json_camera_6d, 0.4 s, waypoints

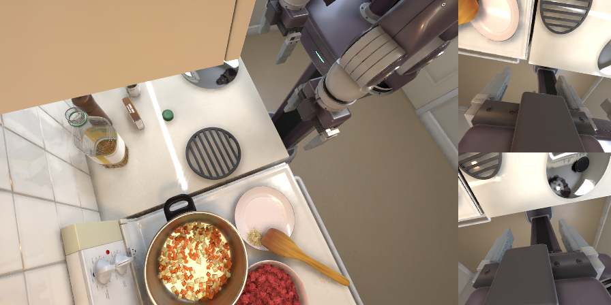R 116 -290 606, -16 33 93, -37 -89 25, 94. L 169 -62 534, -16 33 93, -37 -89 25, 94. Camera 706, 16 -33 -93
{"right": {"position": [0.116, -0.290, 0.606], "rotation": [-0.914, 0.310, -0.262, -0.375, -0.893, 0.249], "gripper": 0.094}, "left": {"position": [0.169, -0.062, 0.534], "rotation": [-0.914, 0.311, -0.262, -0.375, -0.893, 0.249], "gripper": 0.094}}

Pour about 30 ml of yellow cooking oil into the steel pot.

{"right": {"position": [0.111, -0.280, 0.635], "rotation": [-0.913, 0.310, -0.263, -0.375, -0.893, 0.250], "gripper": 0.094}, "left": {"position": [0.164, -0.052, 0.564], "rotation": [-0.914, 0.310, -0.263, -0.375, -0.893, 0.250], "gripper": 0.094}}
